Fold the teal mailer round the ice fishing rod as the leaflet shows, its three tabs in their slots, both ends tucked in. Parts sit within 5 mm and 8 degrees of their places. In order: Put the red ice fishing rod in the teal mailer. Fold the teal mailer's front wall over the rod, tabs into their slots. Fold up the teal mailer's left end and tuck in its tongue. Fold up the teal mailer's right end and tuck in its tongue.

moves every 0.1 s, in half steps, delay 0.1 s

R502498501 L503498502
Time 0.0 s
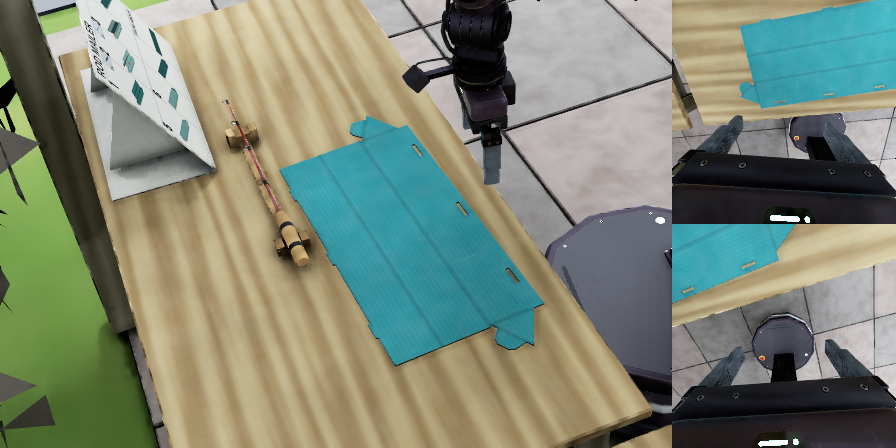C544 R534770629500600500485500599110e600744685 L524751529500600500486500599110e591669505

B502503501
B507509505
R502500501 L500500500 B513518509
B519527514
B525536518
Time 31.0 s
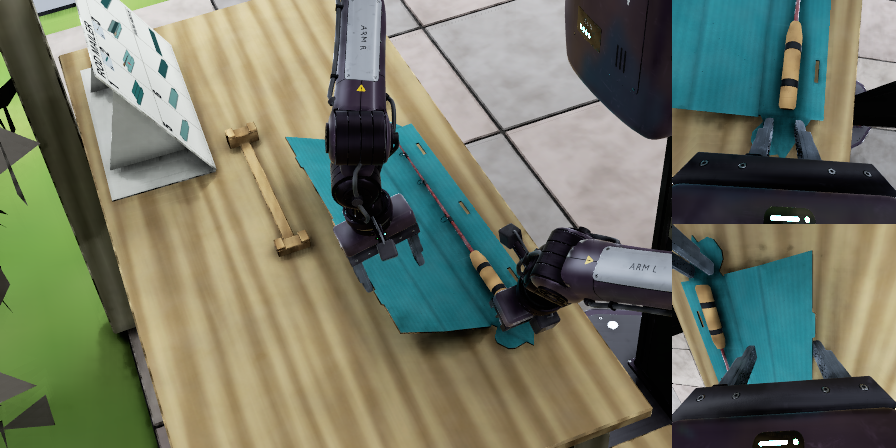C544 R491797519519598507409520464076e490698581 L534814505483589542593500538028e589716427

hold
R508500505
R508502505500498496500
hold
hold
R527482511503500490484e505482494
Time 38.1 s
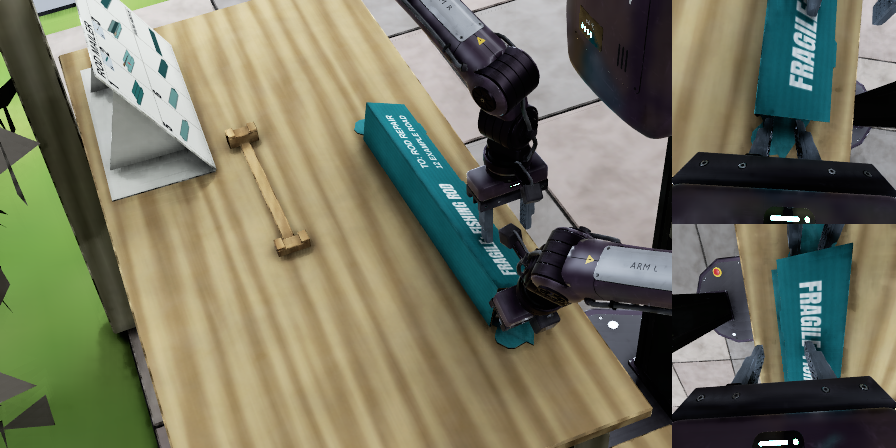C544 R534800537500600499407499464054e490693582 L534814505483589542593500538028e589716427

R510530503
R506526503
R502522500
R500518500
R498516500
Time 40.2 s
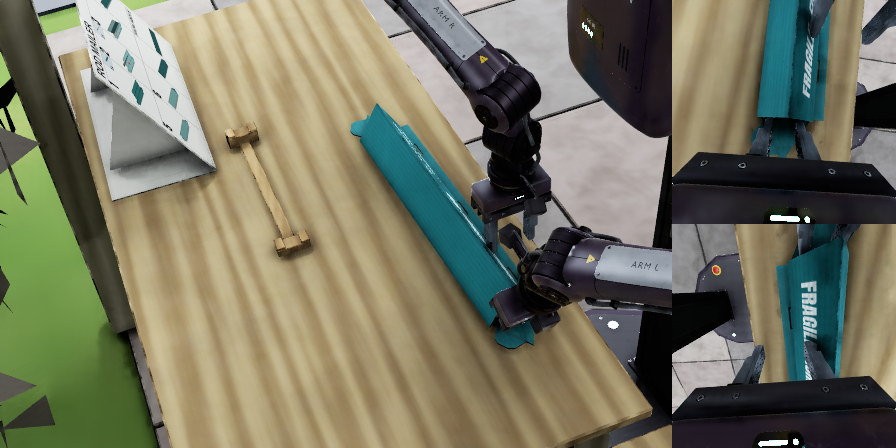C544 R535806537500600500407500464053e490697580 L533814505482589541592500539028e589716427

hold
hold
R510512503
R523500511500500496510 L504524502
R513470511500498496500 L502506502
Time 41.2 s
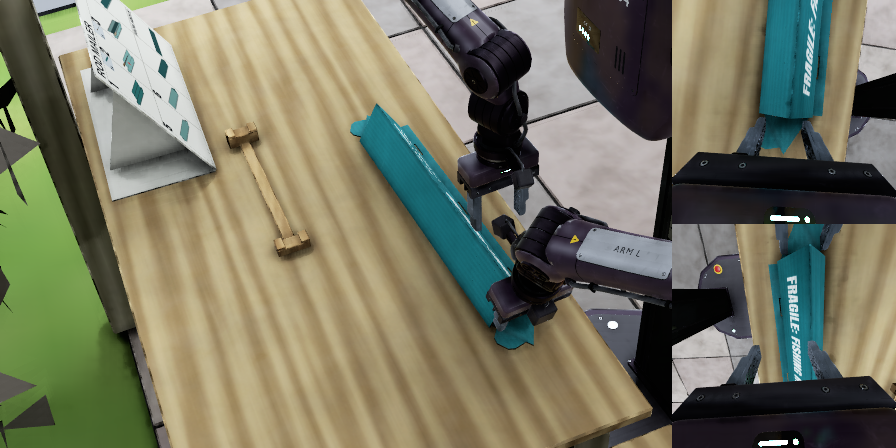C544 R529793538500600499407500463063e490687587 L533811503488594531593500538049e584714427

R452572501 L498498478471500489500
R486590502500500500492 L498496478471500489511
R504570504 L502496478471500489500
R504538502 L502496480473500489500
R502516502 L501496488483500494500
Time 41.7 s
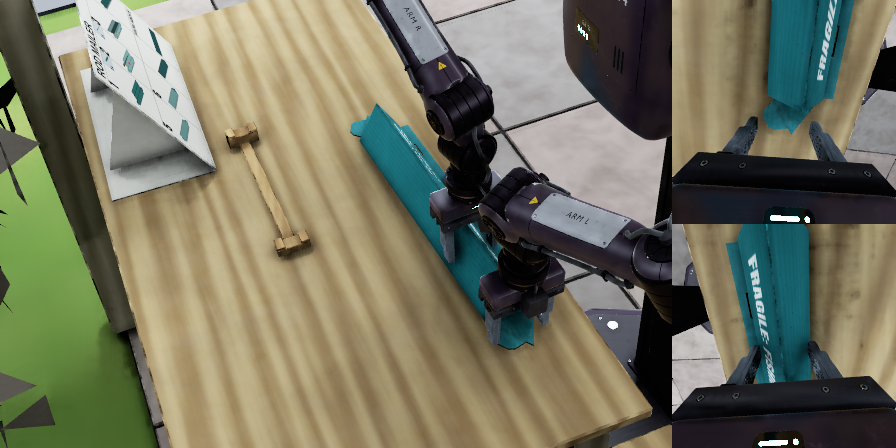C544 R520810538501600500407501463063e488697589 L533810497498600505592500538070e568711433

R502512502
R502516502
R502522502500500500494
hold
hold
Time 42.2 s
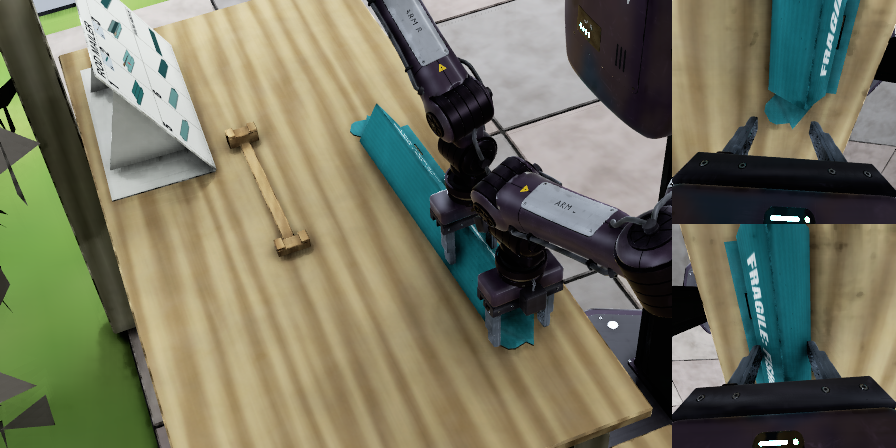C544 R520811538501600500407501463061e488698588 L533810496500600500592500538070e563711436

hold
hold
hold
L500500500
L498500500
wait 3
L502514498
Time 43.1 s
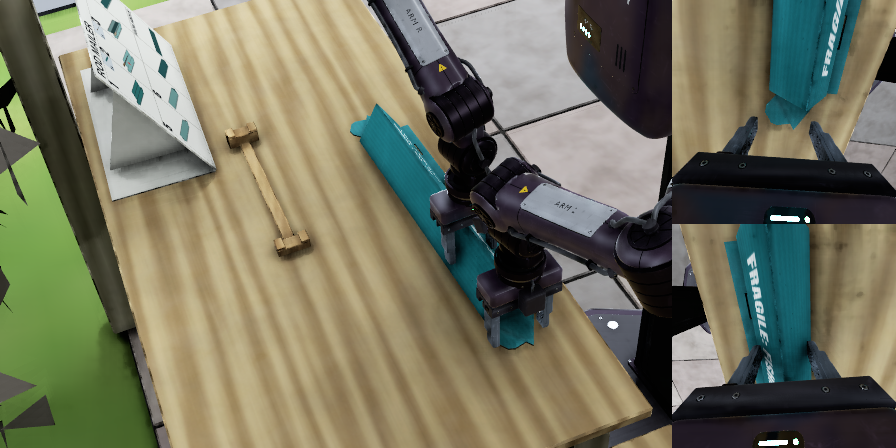C544 R520811538501600500407501463061e488698588 L533810495500600500592500538070e563711436

L504528496
L502526498
L500516500
L502512500
L502510500
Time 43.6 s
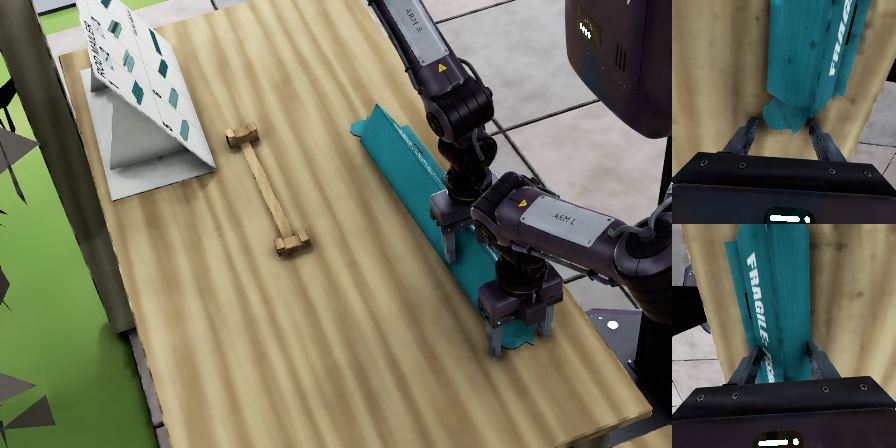C544 R520811538501600500407501463061e488698588 L534815495500600500592500538070e564713436

L500508500
L500508500500500500497
hold
hold
hold
hold
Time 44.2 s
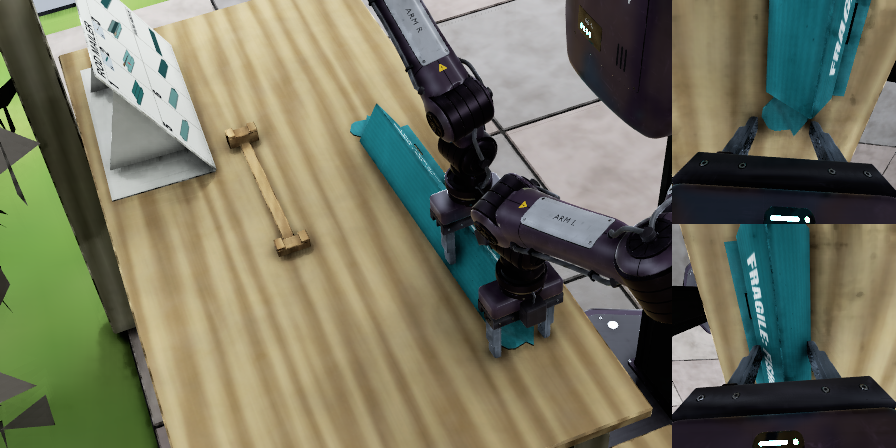C544 R520811538501600500407501463061e488698588 L534816495500600500592500538070e564714436

L500508500500500500497
hold
L500508498500500500497
hold
L500508498500500500497
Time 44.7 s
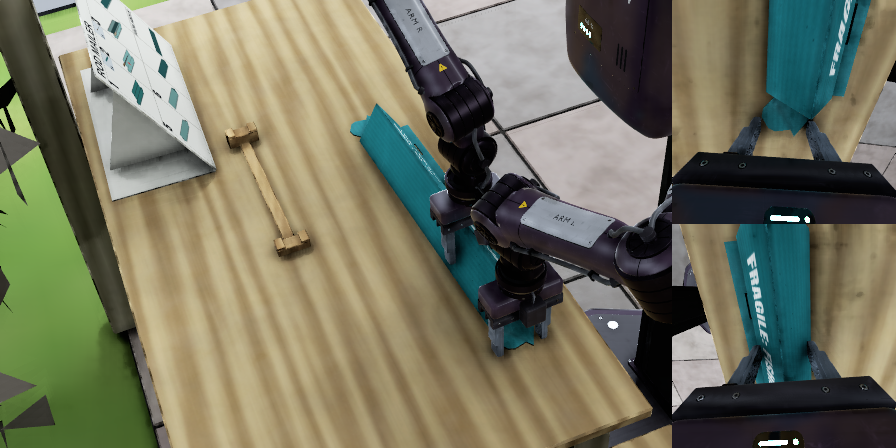C544 R520811538501600500407501463061e488698588 L534816495500600500593500538061e564714436

hold
L500508500500500500497
hold
L500508500500500500497
L500506500500500500497
L498498502500500500497
L498488504
L495478510500500500497
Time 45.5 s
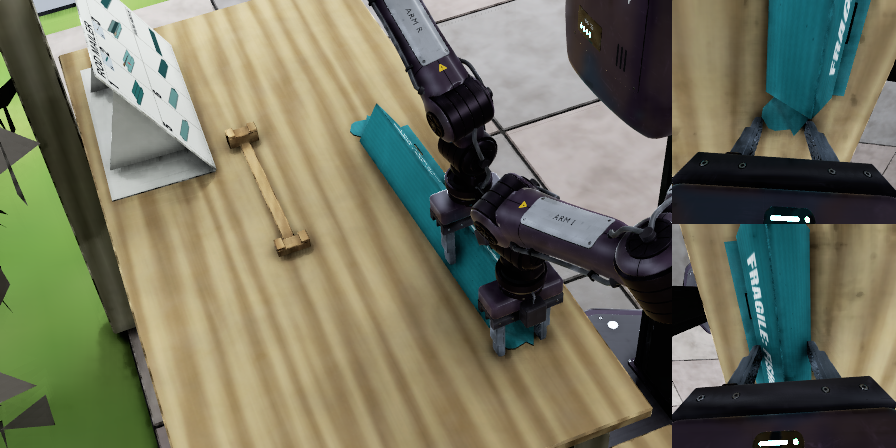C544 R520811538501600500407501463061e488698588 L534816495500600500593500538057e564714436

L494472513502500500497e492480501
L494472519502500502497e489484505
L494474521502500502512
L494484519
hold
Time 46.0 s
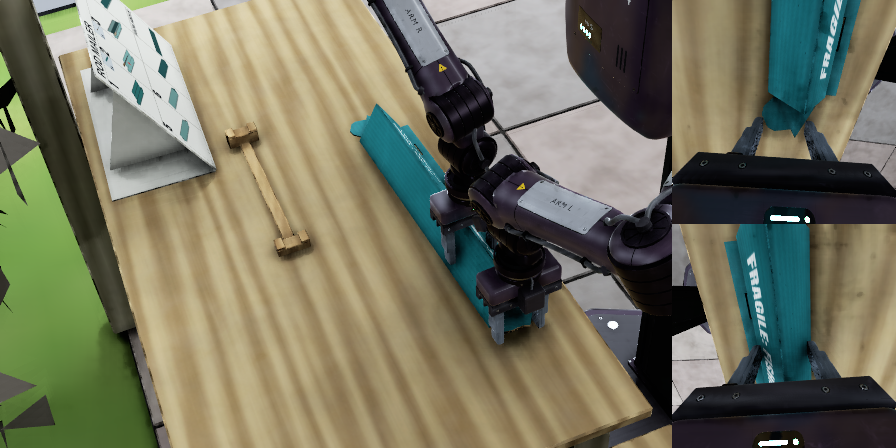C544 R520811538501600500407501463061e488698589 L533810496500600499593500538056e562711437

L497498510
hold
hold
L500502498
L505510492
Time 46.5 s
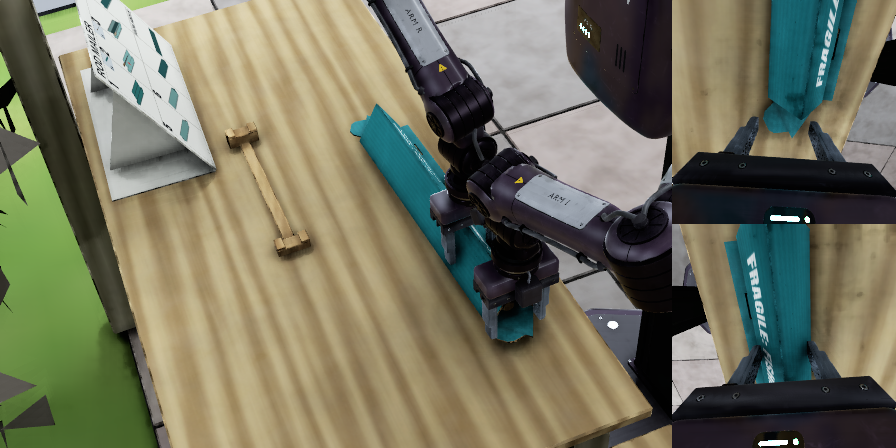C544 R520811538501600500407501463061e488698588 L532809498500600500593500538068e561710437

L507518487
L507526487
L505528490
L502518496
L500506500
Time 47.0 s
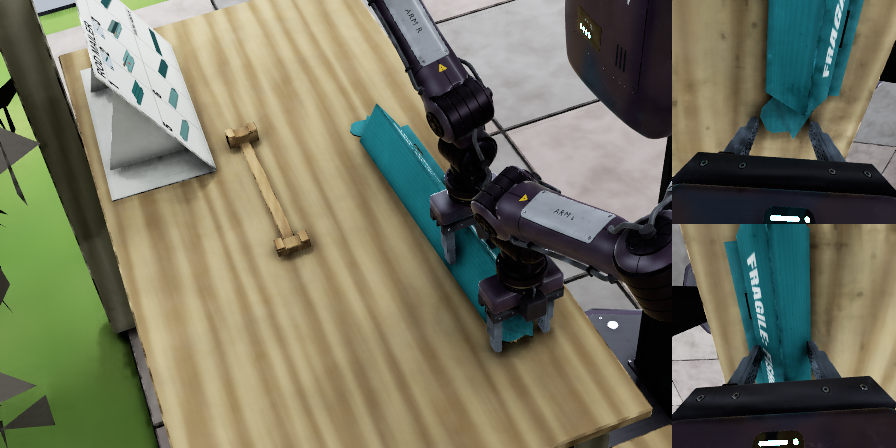C544 R520811538501600500407501463061e488698588 L534814495500600500593500538068e564713436

hold
L500500500500500500497
hold
hold
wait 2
L500500502500500500497
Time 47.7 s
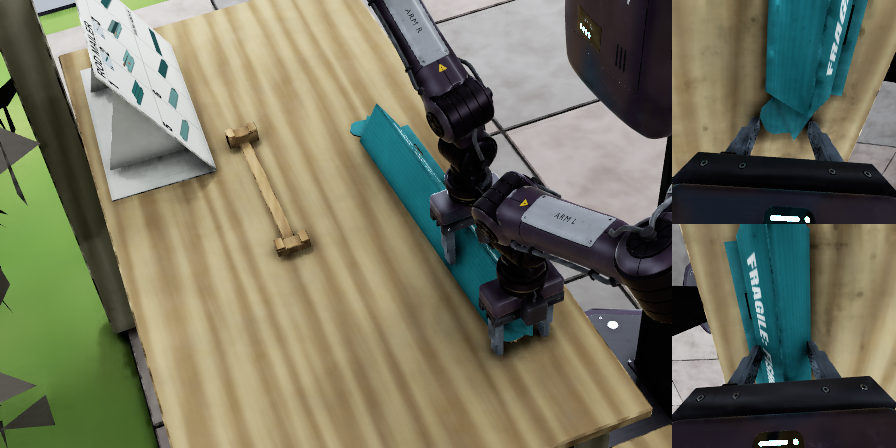C544 R520811538501600500407501463061e488698588 L534815495500600500592500538065e564713436

hold
L500500502500500500497
hold
L500498500500500500497
hold
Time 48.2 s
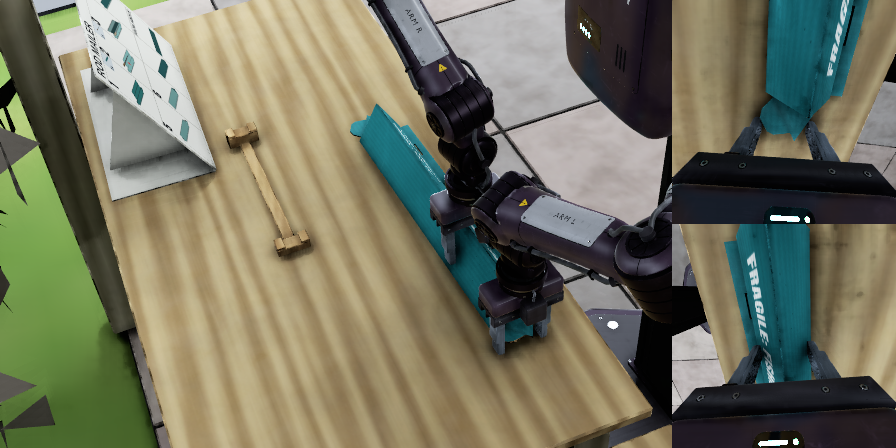C544 R520811538501600500407501463061e488698588 L534815495500600500592500538059e564713436

L502500502500502500497
hold
L502500502500500500497
L502500502500500498497
L502500502500500498497
hold
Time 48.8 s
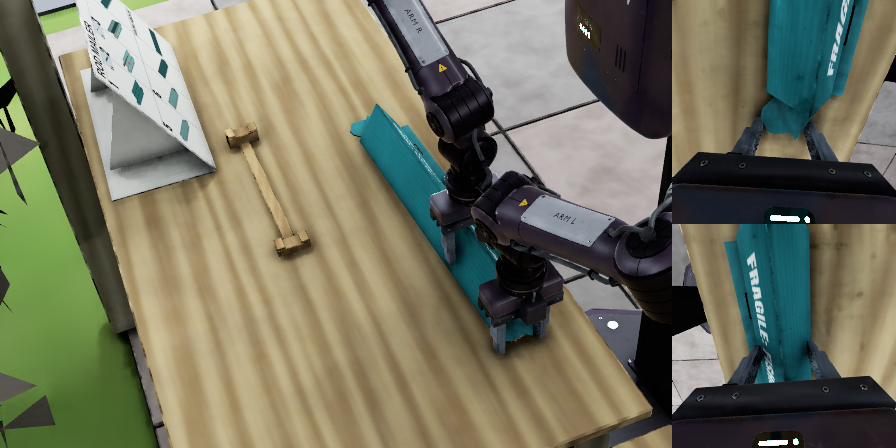C544 R520811538501600500407501463061e488698588 L534815495500600500593500538056e564713436

L502500502500500500497
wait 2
L500498502494504513500
L498494502491508525500
L498492504491512529500
L499492506491514529497e511500493
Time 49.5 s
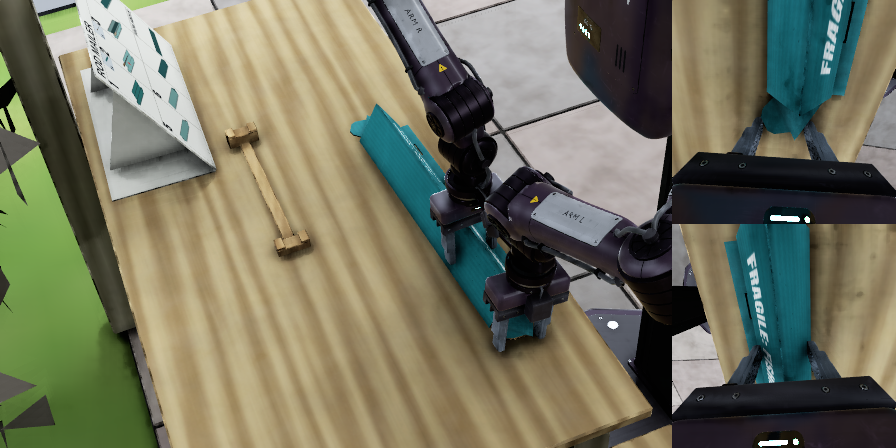C544 R520811538501600500407501463061e488698588 L533814495488599496593513534055e565713435

L501494506493518527497e517498492
L505496509493522525497
L507500511496524522497
L511504511498528518497e555504474
L511506509500530516497e572502472
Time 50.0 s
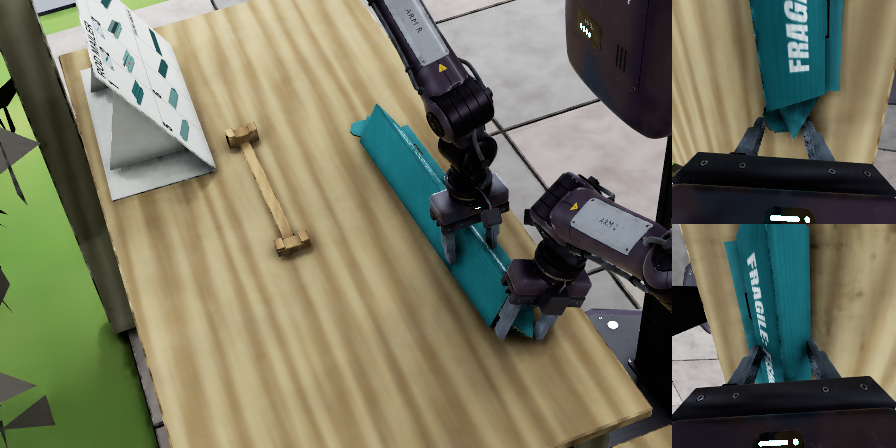C544 R520811538501600500407501463061e488698588 L534812497462592494591538514050e571713432

L511508507501530512497e569500475
L508510505499520506497e540502488
L506510501500508500497e514502498
L504510500500502498497
L502508500500500498497
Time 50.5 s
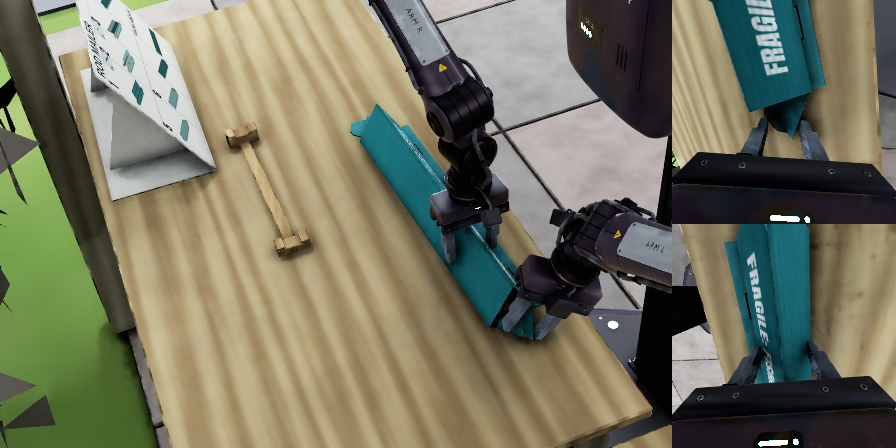C544 R520811538501600500407501463061e488698588 L535812498454589501589546499040e583713427

L500508500500500500497
L500506500500500500497
L498506500500500500497
L498506500500500500497
L496506500500500500497
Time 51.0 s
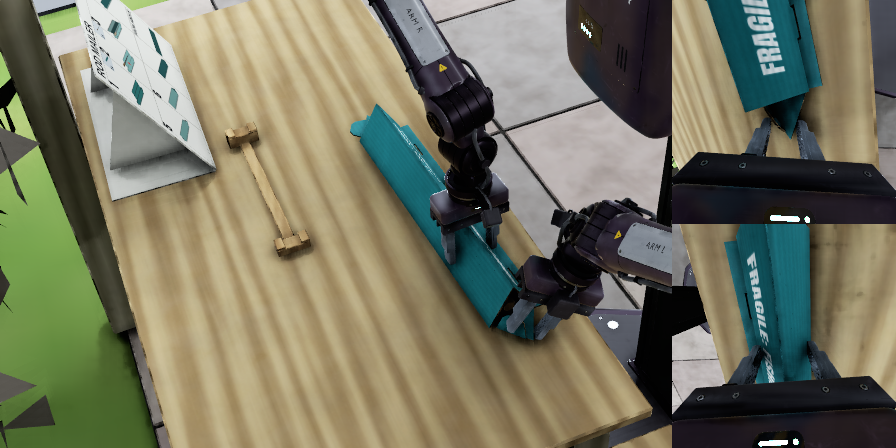C544 R520811538501600500407501463061e488698588 L536812498455589501589545499033e584713427

L496504500500500500497
L494504499500500502497
L494504499500500502497
L494502499500500502497
L492502499
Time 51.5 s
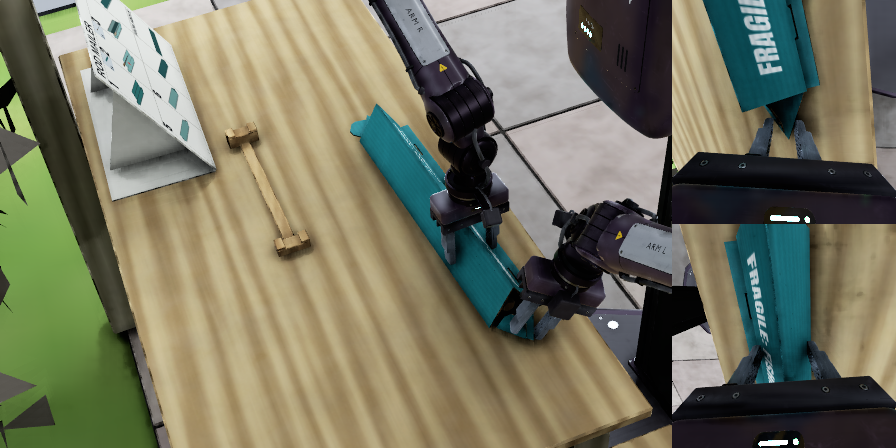C544 R520811538501600500407501463061e488698589 L536813498455590501590545499028e584713427

L492502499500500502497
L492500499
L488494503500502502500
L487486507498506502500e504504498
R500500502 L500502500500498500500e500502500
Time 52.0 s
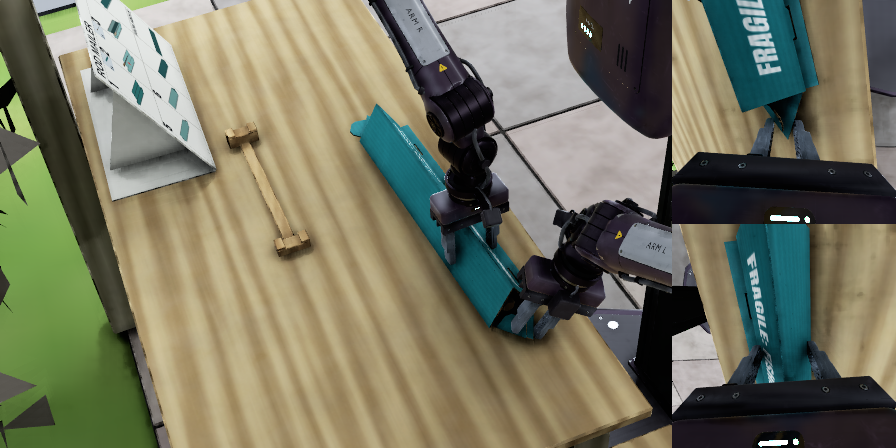C544 R520811538501600500407501463061e488698589 L536812498456590502590544497026e584713427

hold
L500504500500498502504
hold
L502500504
R502508502 L497496506
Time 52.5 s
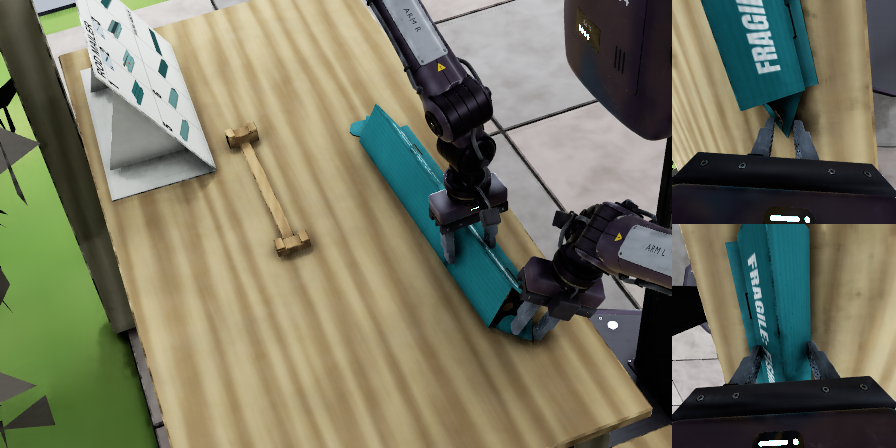C544 R520810538501600500407501463059e488697589 L536813498455590501590545498026e584713427

R506518505 L489486513500504500497e500508500
R505528507 L484480516500506500500e498510504
R507530507500500502500 L482482516500500500500e483510506
L483488512500492496500
L481492508501482488500
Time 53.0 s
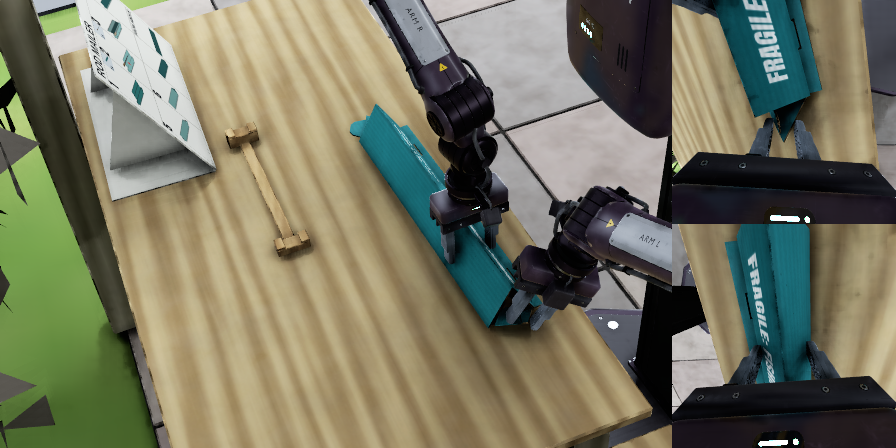C544 R520810538499600500407499463060e488697589 L535809500457590502590543497027e583715428

L481496504502476482500
L481498504500472480500
L485500504500470478500e428498534
L491504507502470478500e440494532
L497508508505470476500
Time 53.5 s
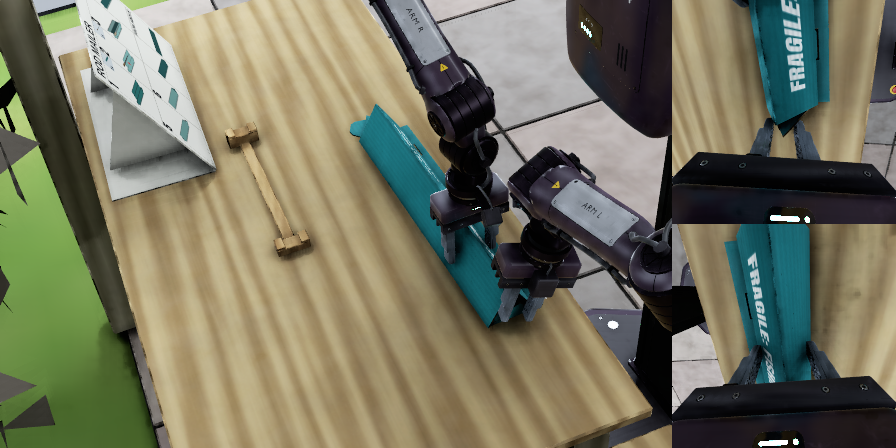C544 R520810538499600500407499463060e488697588 L532808501476597496595525518027e567717435

L501506512507474475500
L504504515511478475497e481492512
L504500517520486482497
L504494517525492491497
L503490512
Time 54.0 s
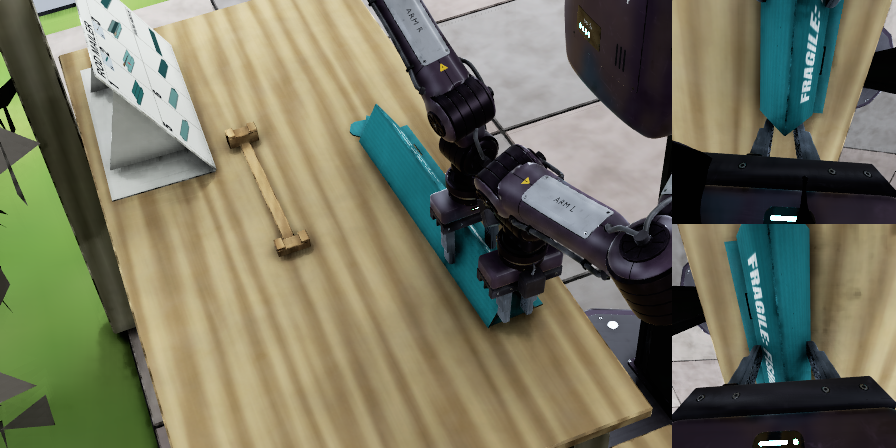C544 R520810538499600500407499463060e488697588 L533809504496600505593502537026e562716438

L499488512506500501500
L494492517502500500497
L492494519502500500500
L492494519504500500497
hold
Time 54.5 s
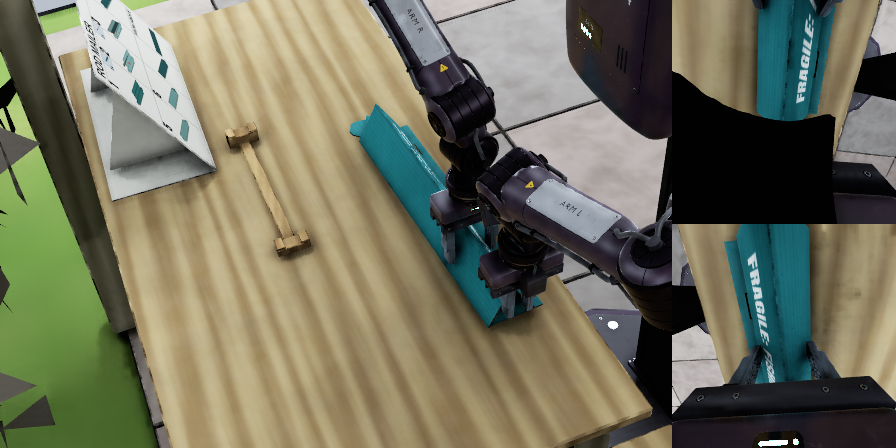C544 R520810538499600500407499463060e488697588 L534808505497600508593499537018e564716436

L490494517504498502497
hold
L486494517504498504497
hold
L484494516506498505497
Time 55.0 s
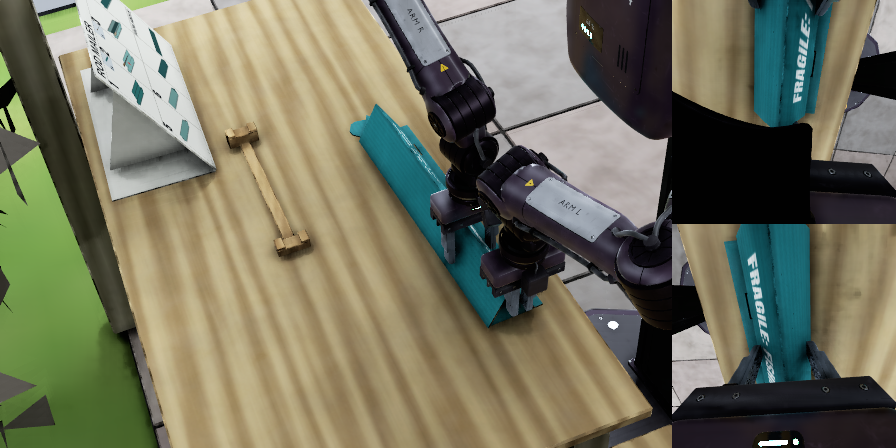C544 R520810538499600500407499463060e488697589 L535808505498600508593499537013e563716437

hold
L484494516504498504497
hold
hold
R504520504500498498514 L487488493
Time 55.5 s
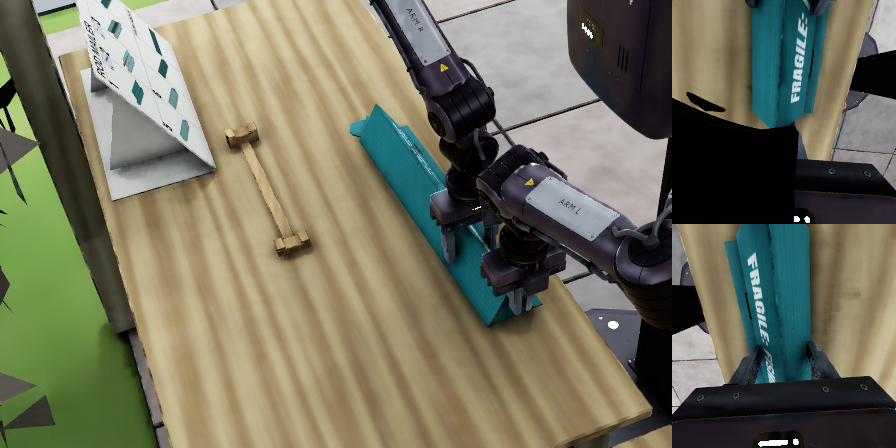C544 R520810538499600500407499463060e488697589 L535808506498600508593499537006e563716437

R502512504500500498509 L490474477504498504519
R502494504 L498440480498500500500e514456483
R499474510500500498500 L498414502492500497540e471428507
R491456529 L488428535486500496500e421422546
R480452556 L477460566487500495540e397430579
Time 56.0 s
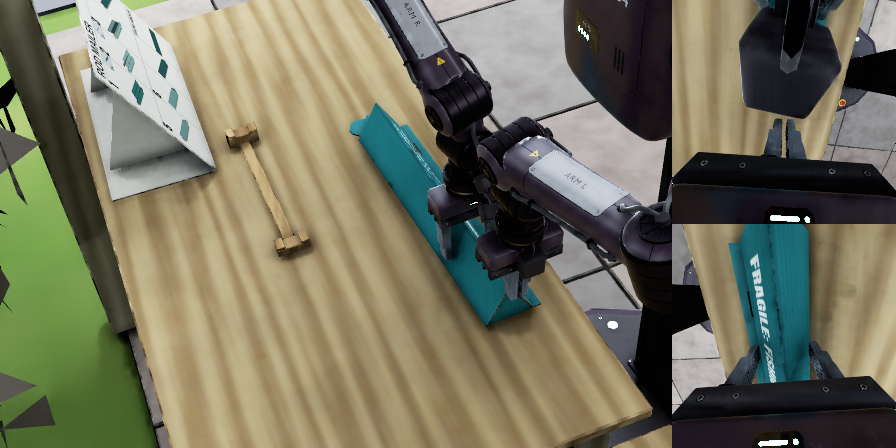C544 R519807539500600500407500463069e488696590 L533794503498600506593500537012e564707435

R471462583 L466482589490500497536e397444599
R465474599e505486621 L463494601496500500529e414460601
R463478603e516514647 L462500605e429484599
R460480604e531530654 L462504605e441504598
R461486602e547526642 L463512603e451502601
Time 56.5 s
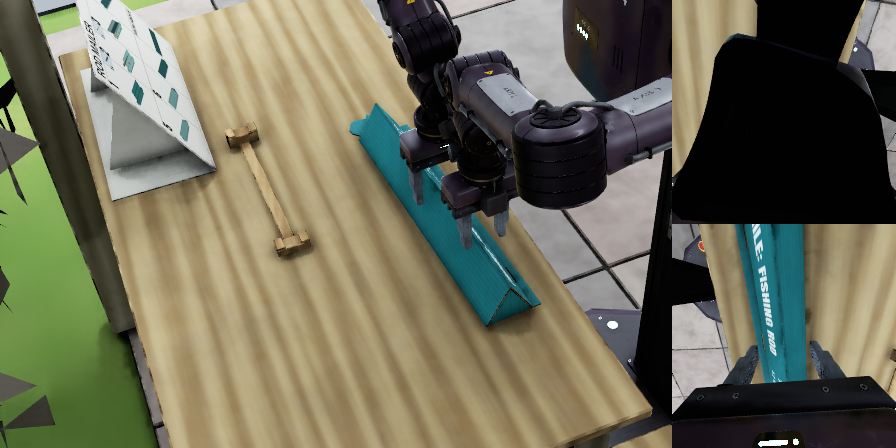C544 R509798563501600499407500463069e489690619 L523791529500600500593500537047e539694460

R463492601e560526631 L463520601e460496606
R463496601 L465526599e468508605
R461498600 L469530595e477524596
R457494600 L476536572e486538571
R457490600 L485542543e495544548
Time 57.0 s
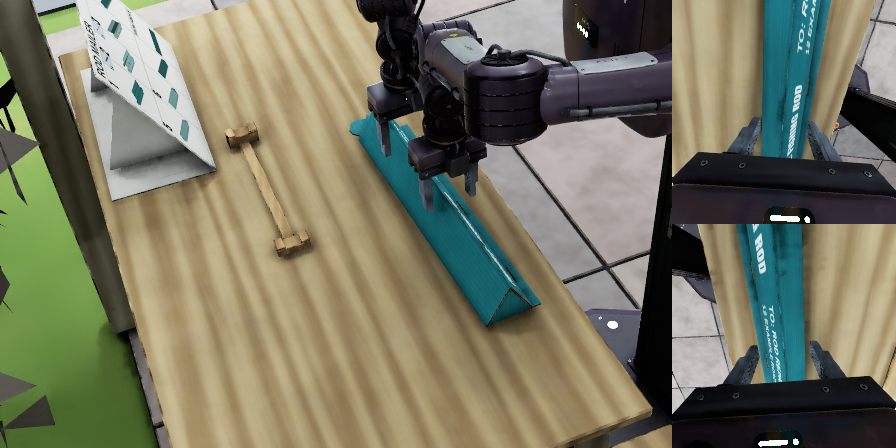C544 R498796591501600499407500463069e507696655 L513798556500600500593500537062e529696489

R459492598 L492550521
R461496598 L497554512502500500493
R461502594 L499542506
R462512586 L502528502
R469534565 L502514498500500502500
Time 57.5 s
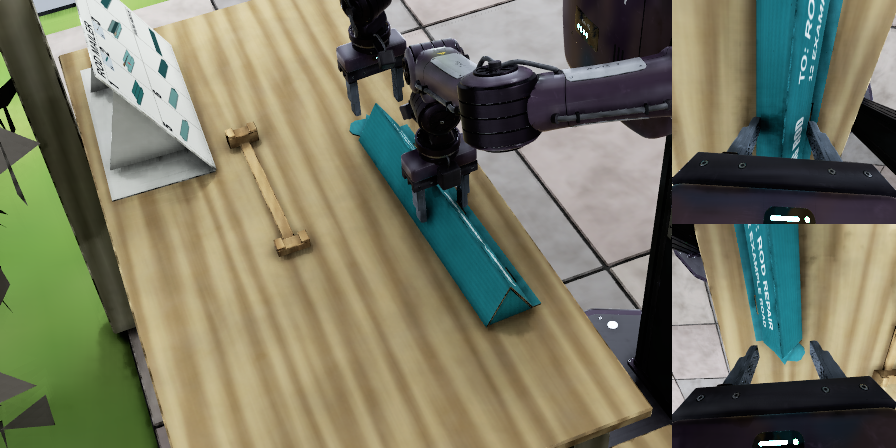C544 R486796618501600499407500463069e529703671 L510810561501600501593499537063e528706498

R475552546 L504512498e502518502
R478560536 L502514498e502526502
R480556532 L502520498e504528498
R490536521 L502522496500500500494
hold
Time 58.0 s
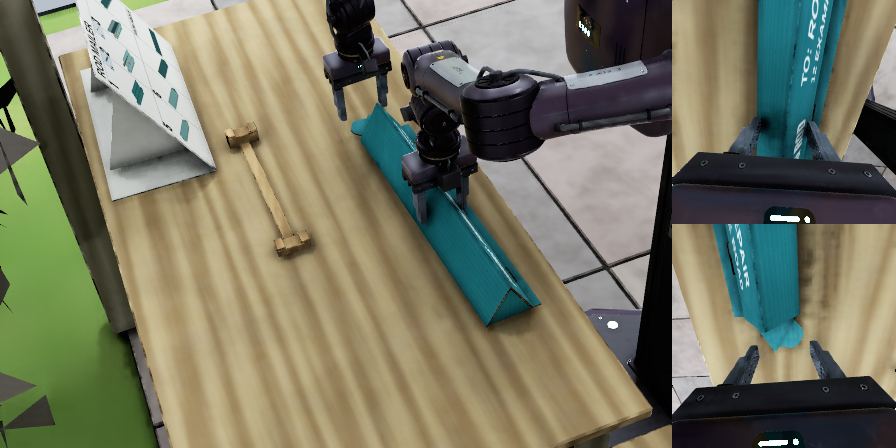C544 R480809630501600500407501463069e528703671 L510811561500600500593500537061e528709497

hold
hold
hold
hold
R500498496
hold
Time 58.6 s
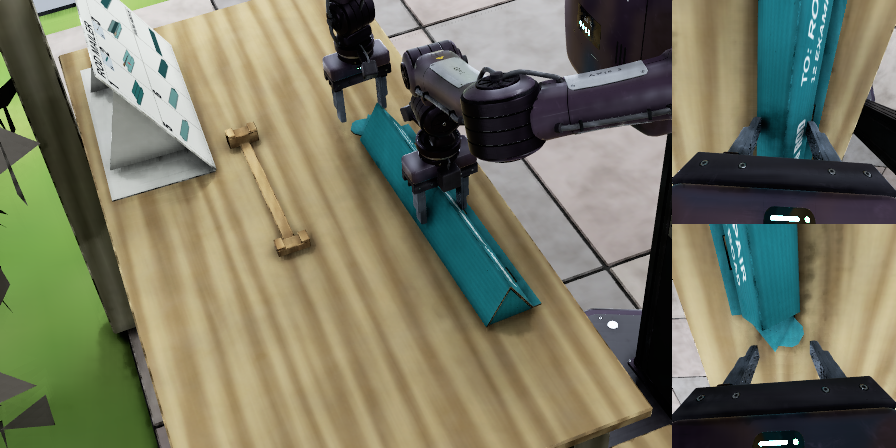C544 R479810630500600500407500463069e528703671 L510811561500600500593500537061e528710497

hold
R502498498
hold
hold
R498512502e496506498
R496526502e489506493
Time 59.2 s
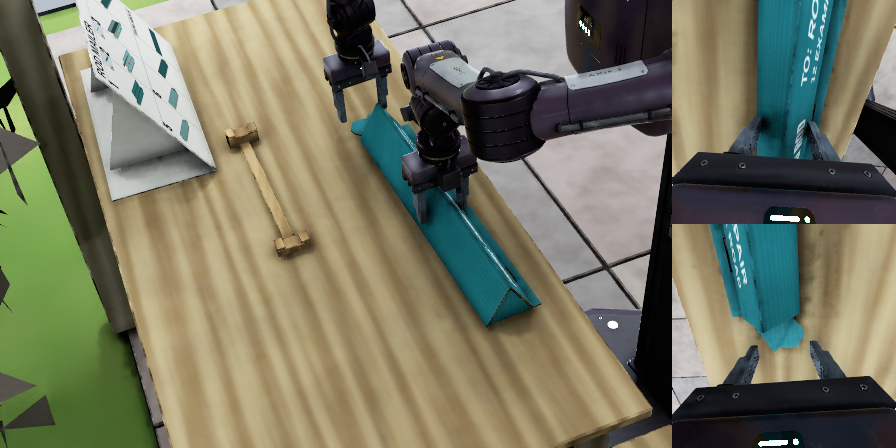C544 R480810630500600500407500463069e528703671 L510811561500600500593500537061e528710497

R498524500e489504493
R498514498e493500493
R500510498e494500495
R500510500e494500495
R500506500e498500496
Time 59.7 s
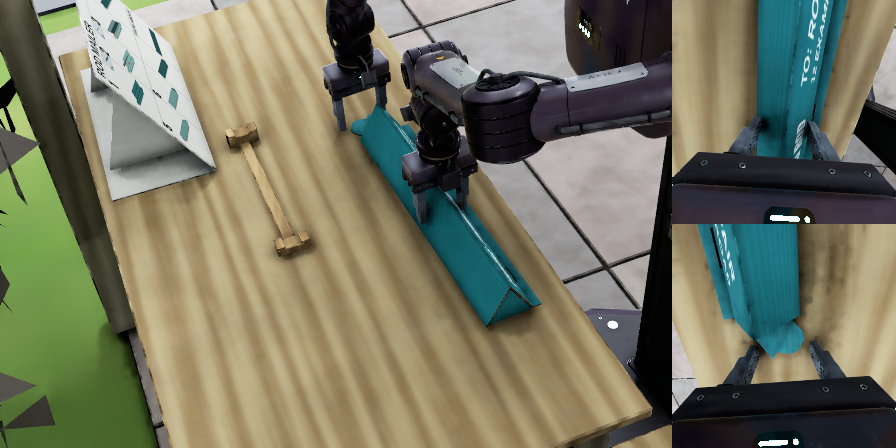C544 R479815630500600500407500463069e525704670 L510811561500600500593500537061e528710497

Re500502500
hold
R500504500500500500497
hold
hold
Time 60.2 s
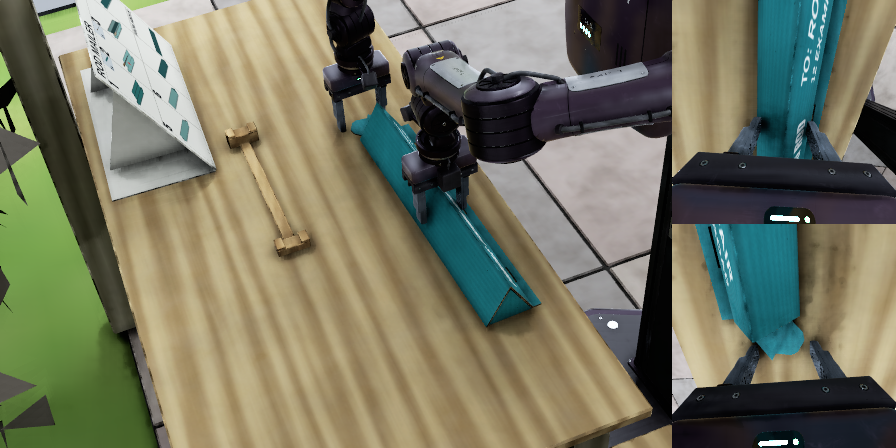C544 R479815630500600500407500463069e525704670 L510811561500600500593500537061e528710497

R502504500500500500497
hold
R502504500500500500497
hold
R500504500500500500497
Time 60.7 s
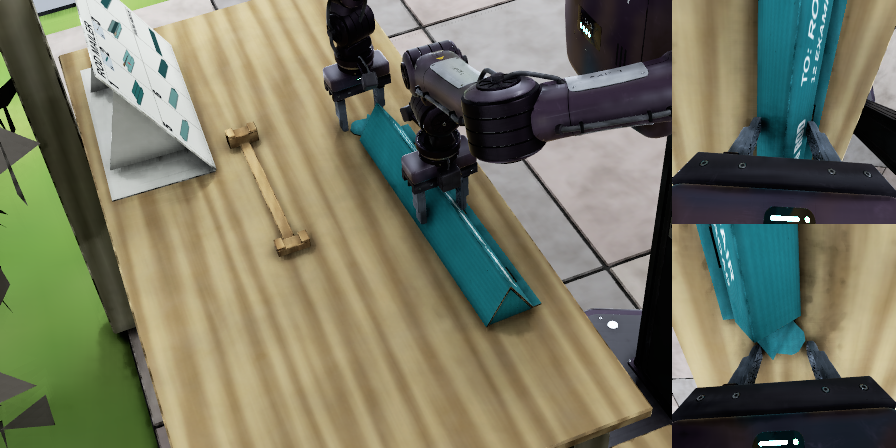C544 R479815630500600500407500463060e525704670 L510811561500600500593500537061e528710497

hold
R500504498500500500497
hold
R500504498500500500497
R500502498500500500497
R500494496500500500497
R501484494
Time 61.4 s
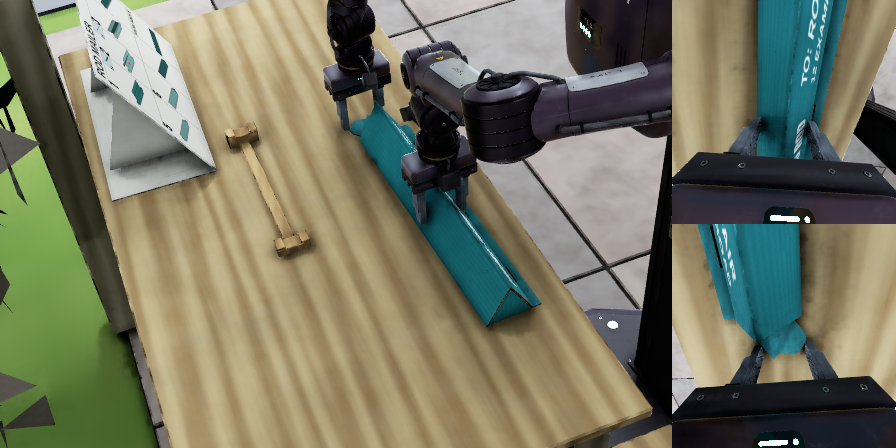C544 R479815630500600500407500463057e525704670 L510811561500600500593500537061e528710497

R503476490500500500497
R506472487500500500497
R506472481498500500497
R506474479498500500513
R506484483
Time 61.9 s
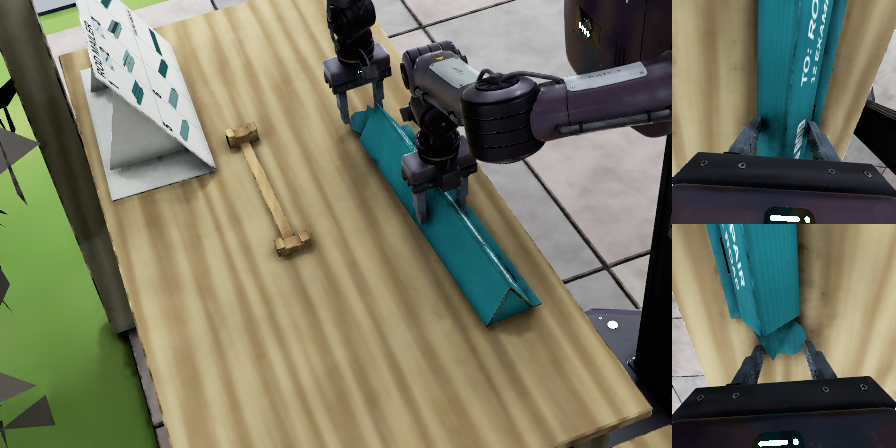C544 R480810629500600501407500463055e527704671 L510811561500600500593500537061e528710497

hold
hold
hold
hold
R500500500
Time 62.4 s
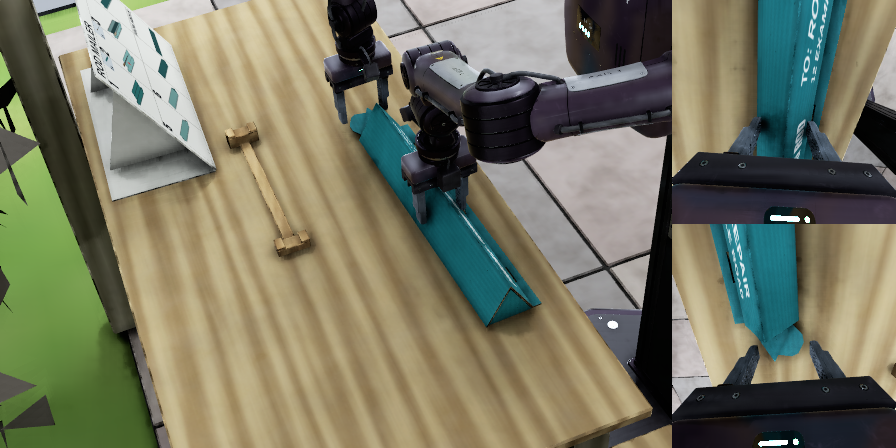C544 R480808627500600501407500463068e527704671 L510811561500600500593500537061e528710497

R497508506
R497518512
R496524514
R497526510
R498516504
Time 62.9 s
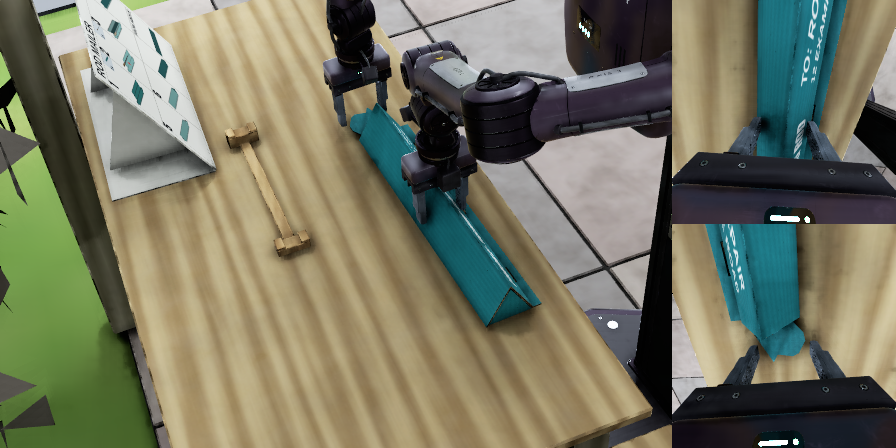C544 R479812629500600500407500463068e527704670 L510811561500600500593500537061e528710497

R500504500
hold
R500498500500500500497
hold
hold
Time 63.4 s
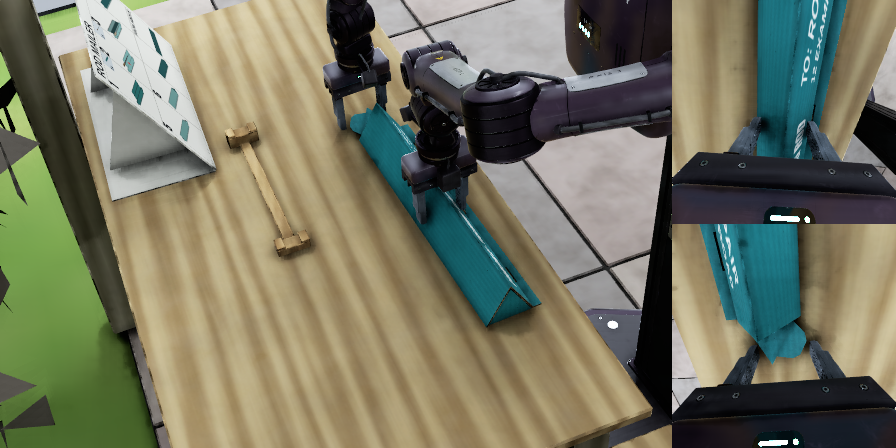C544 R479814629500600500407500463068e526704670 L510811561500600500593500537061e528710497

R502500498500500500497
R502500498500500500497
R500500500500500500497
R500500500500500500497
R500500500500500500497
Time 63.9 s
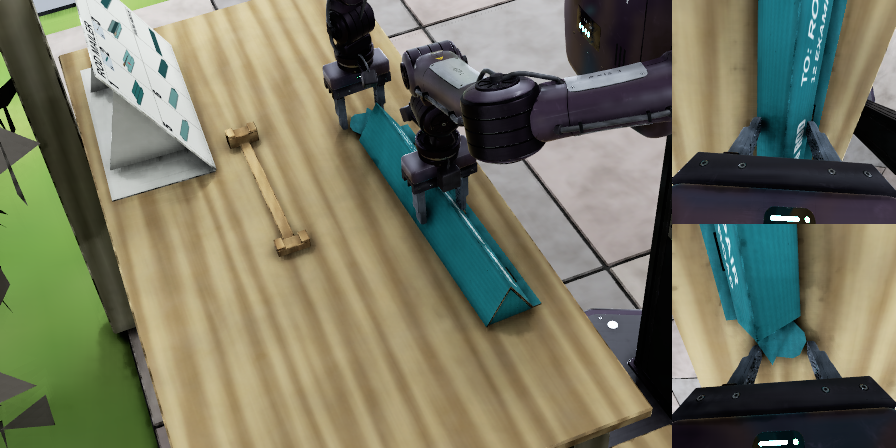C544 R479814629500600500407500463061e526704670 L510811561500600500593500537061e528710497

R500498498500500502497
R500498498
R498498498500500500497
hold
R498500498500500500497
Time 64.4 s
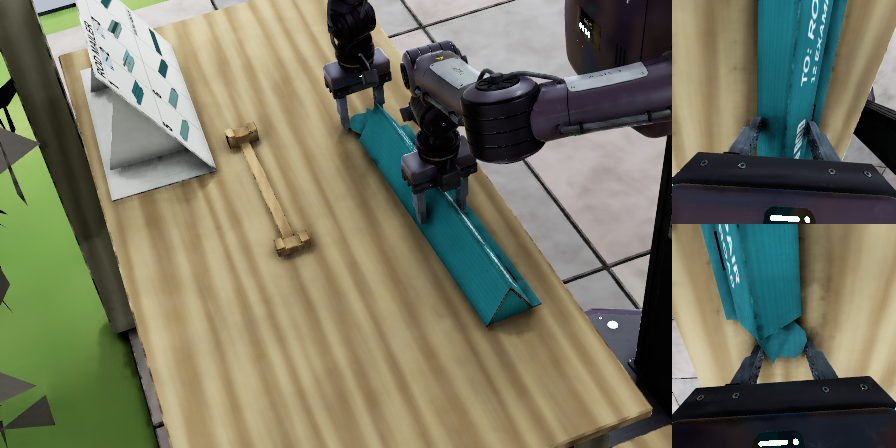C544 R479814630500600500407500463056e526704670 L510811561500600500593500537061e528710497

R498500498500500502497
R498500498500500502497
hold
hold
R498496498493496513500
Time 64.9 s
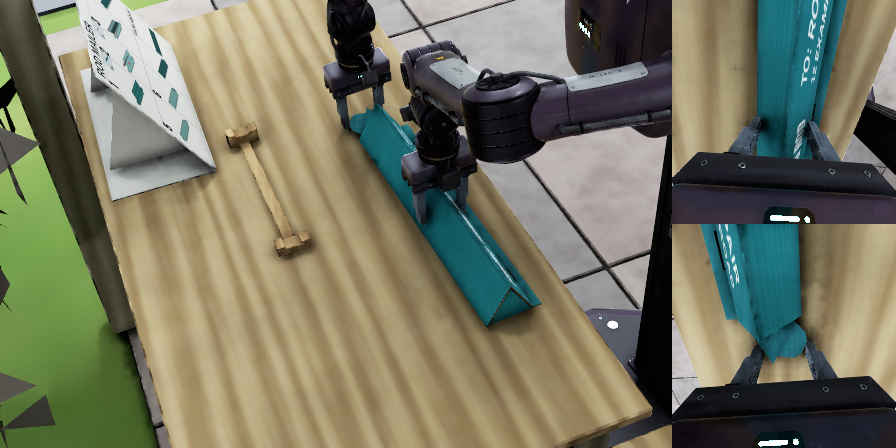C544 R479814630500600500407500463056e526704670 L510811561500600500593500537061e528710497

R498492496487492525497
R500490496487490531500
R502492496487488529497
R505494494487482525497
R507496495487478523497
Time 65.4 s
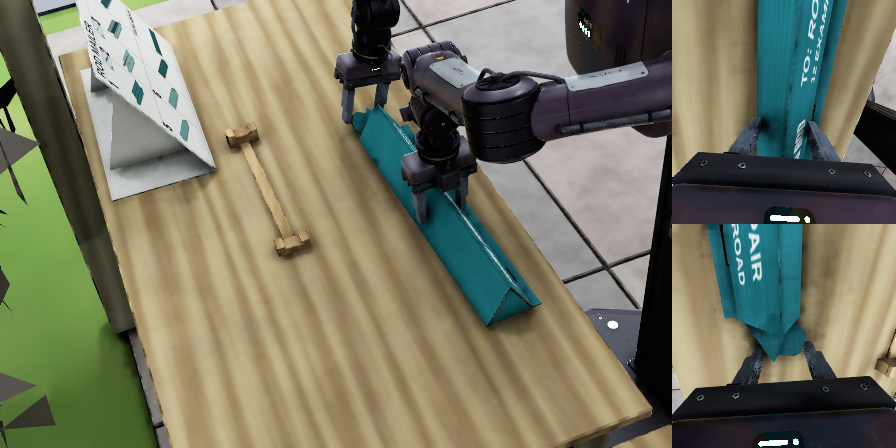C544 R479812629478597489414475456054e541704676 L510811561500600500593500537061e528710497

R511500495488476521497
R514502498488474517497
R516502500491470513497
R516504500493470509497
R512504501496482504497
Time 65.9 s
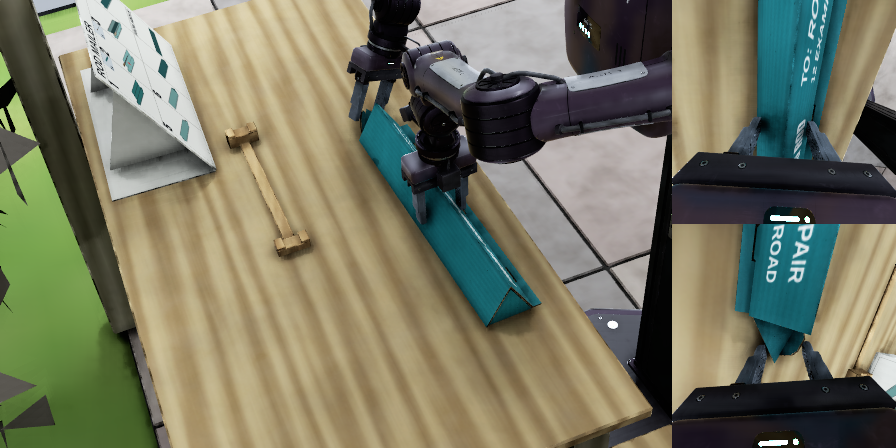C544 R481812628466590473431457442048e555703679 L510811561500600500593500537061e528710497

R500500500500502500497 L500500500500500500500
R498500500502506498497
R500500498502502498497
R504500498500500500497
R504498498500500500497
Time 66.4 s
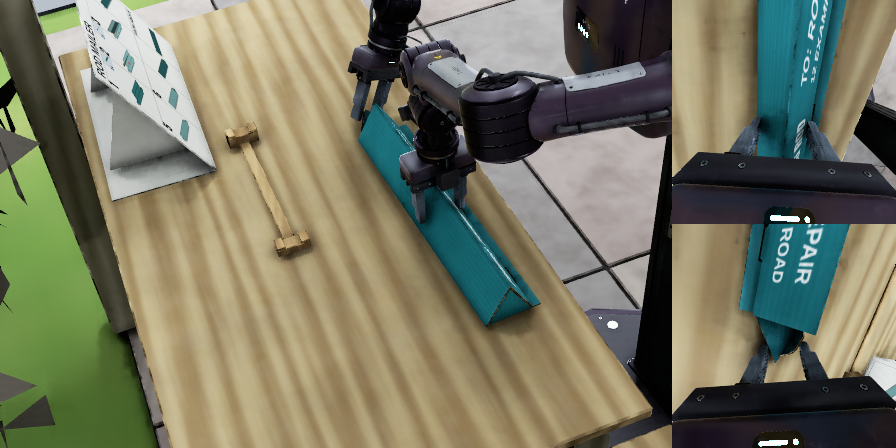C544 R481812629466589470435455439040e556702679 L510810561500600500593500537059e528710497

R504498498500500500497
R502500498500500500497
R502500498500500500497
R504504498498498500497 L506512499
R508508499498494500500 L507524495
